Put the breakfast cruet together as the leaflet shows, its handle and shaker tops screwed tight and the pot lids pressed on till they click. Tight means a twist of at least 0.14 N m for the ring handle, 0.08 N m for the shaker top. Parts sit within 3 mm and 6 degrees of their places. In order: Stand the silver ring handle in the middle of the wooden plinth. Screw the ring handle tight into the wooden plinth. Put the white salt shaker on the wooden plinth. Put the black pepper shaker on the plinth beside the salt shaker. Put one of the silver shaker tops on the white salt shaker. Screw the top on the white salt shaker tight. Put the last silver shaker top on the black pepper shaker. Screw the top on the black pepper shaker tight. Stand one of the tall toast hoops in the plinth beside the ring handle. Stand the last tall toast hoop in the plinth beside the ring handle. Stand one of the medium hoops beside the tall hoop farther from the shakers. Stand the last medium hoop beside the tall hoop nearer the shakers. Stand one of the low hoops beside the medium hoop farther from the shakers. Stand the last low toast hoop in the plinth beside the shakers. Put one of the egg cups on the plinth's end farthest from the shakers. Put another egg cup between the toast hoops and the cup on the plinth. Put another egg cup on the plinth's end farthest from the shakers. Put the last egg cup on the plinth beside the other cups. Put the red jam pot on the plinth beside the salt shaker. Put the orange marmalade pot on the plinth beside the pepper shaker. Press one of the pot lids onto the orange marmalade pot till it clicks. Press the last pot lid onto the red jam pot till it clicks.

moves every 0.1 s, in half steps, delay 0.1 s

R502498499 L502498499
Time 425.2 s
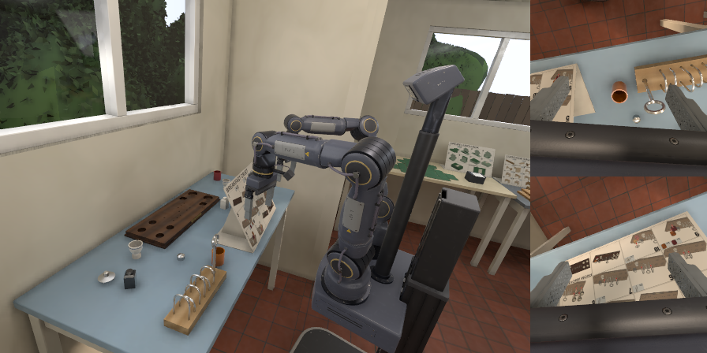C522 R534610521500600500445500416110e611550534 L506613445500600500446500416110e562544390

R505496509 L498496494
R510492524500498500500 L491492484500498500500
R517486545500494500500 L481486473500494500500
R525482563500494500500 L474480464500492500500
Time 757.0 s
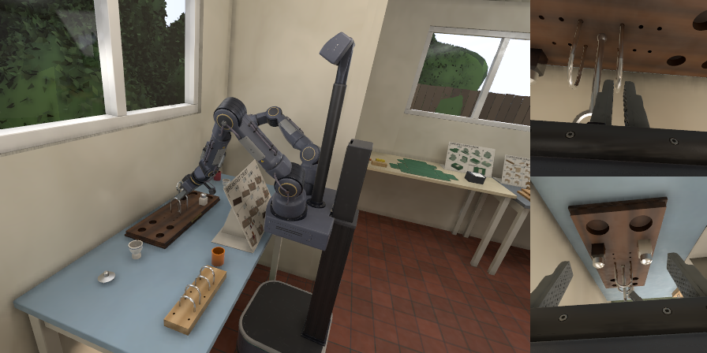C522 R437639610483582445595500470107e521566640 L417653531441579518470500405011e475542481

L518464464
L507462439502500499500
L497464419
L494470412500502500504
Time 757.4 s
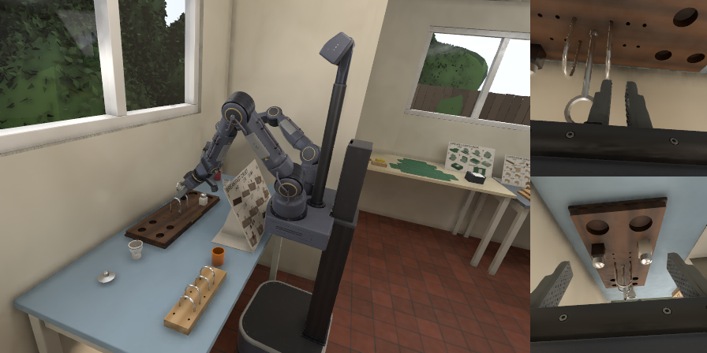C522 R437639610483582445595500470107e521565640 L420646523441579519470500405015e483536477

L494476407
L494480407
L493482405
L495484405
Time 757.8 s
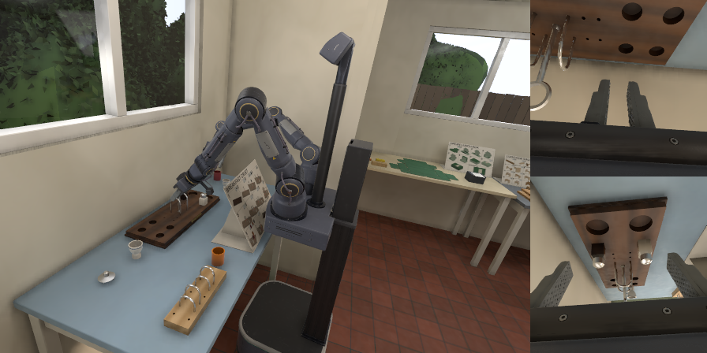C522 R437639610483582445595500470107e521566640 L418640503442579519469500405019e493531469

L500486400
L504486401
L507486402
L510486405e523498482
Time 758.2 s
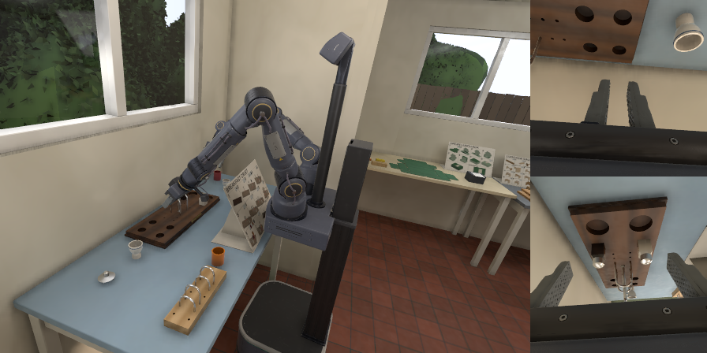C522 R437639610483582445595500470107e521566640 L417637482442579519469500405019e501530461

L520492407
L534498410
L549504410
L560506419
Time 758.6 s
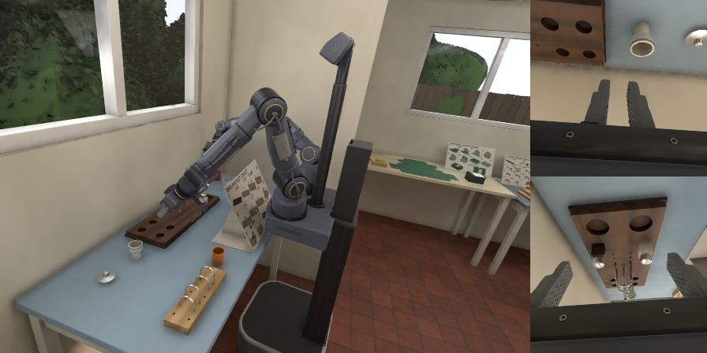C522 R437639610483582445595500470107e521566640 L422636461442579519469500405019e507529456

L564508424
L568510424
L570510430
L569510432
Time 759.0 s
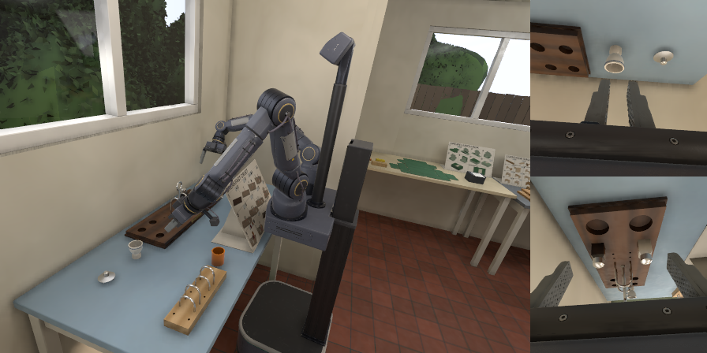C522 R437639610483582445595500470107e521566640 L435638444441579519469500405019e512529454

L569510430
L566512429
L566510429
L570508428
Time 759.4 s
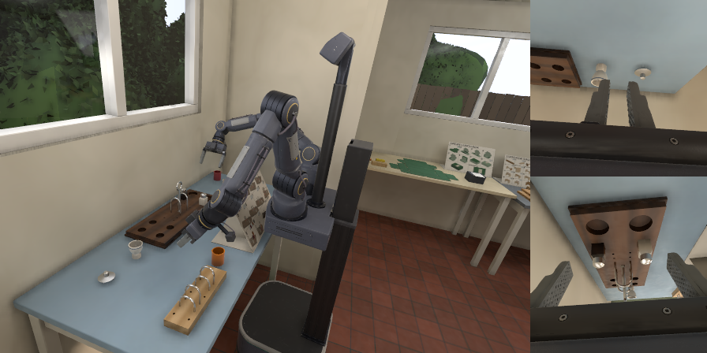C522 R437639610483582445595500470107e521566640 L449640428441579519469500405019e514530451

L571510432
L570514434
L565524436
L556538442
